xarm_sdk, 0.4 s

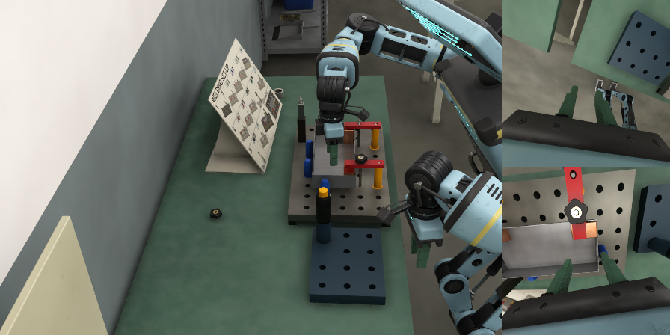R 488 -99 155, -1 0 -100, 3 100 0, 53. L 391 399 237, 1 0 -100, 0 -100 0, 31. Base. Camera 726 1316 1165, -1 -81 -59, -100 6 -7
right.set_servo_cartesian([488.0, -98.5, 155.5, 179.8, -0.3, 178.3])
right.set_gripper_position(409)
left.set_servo_cartesian([391.2, 399.3, 236.6, -179.8, -0.4, -0.2])
left.set_gripper_position(243)
base.move(0.0, 0.0, 0.0)

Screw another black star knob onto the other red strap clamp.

right.set_servo_cartesian([529.3, -100.4, 136.9, 179.7, -0.2, 188.5])
right.set_gripper_position(411)
left.set_servo_cartesian([391.2, 399.3, 236.5, -179.8, -0.3, -0.2])
